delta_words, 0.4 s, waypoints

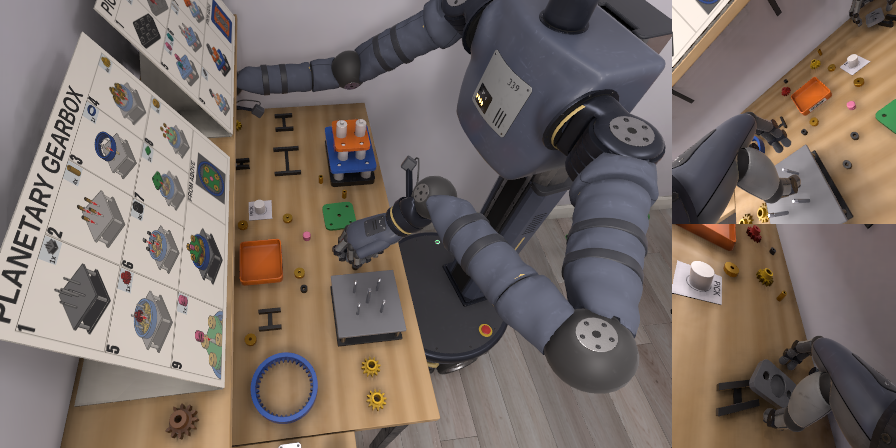R -298 886 805, -5 100 5, -48 2 -88, 64, tips 15 7 124, 24 86 125, 6 86 126, -10 40 66, -22 39 60. L 73 744 435, 0 100 0, 100 0 9, 40, tips 15 -19 124, 23 -74 125, 7 -73 125, -10 -40 66, -21 -39 60. Base. Camera 1710, 2 83 56, 100 -3 0

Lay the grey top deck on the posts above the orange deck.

R down 5 tipaway 1 tipright 1 open 1t500500500i500500500m500500500r500500500l500500500 L right 0 open 1t500500500r500500500l500500500 B500500500
